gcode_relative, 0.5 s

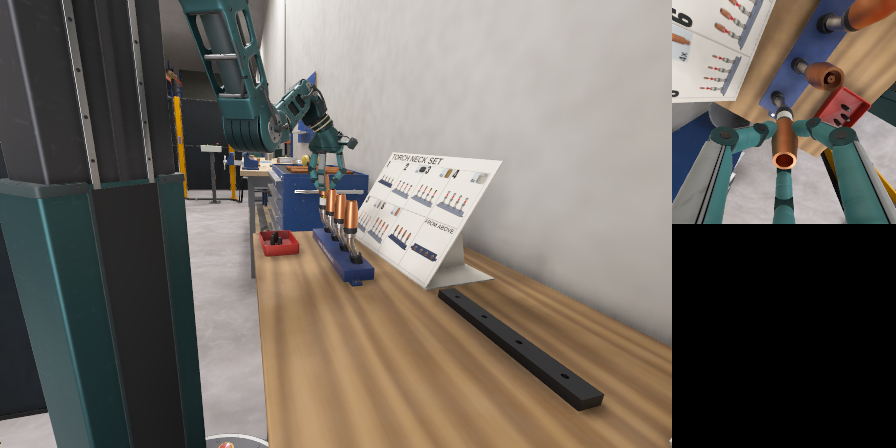R 97 454 167, 0 0 -100, -77 -64 0, 23, tips 0 -18 152, 17 10 151, -18 11 152. Base. Camera 415 -341 283, -32 91 -26, 94 34 4

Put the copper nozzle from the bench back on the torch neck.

G91 G1 X0.1 Y-0.4 Z-31.4 A0.0 B0.0 C0.0 S7.8
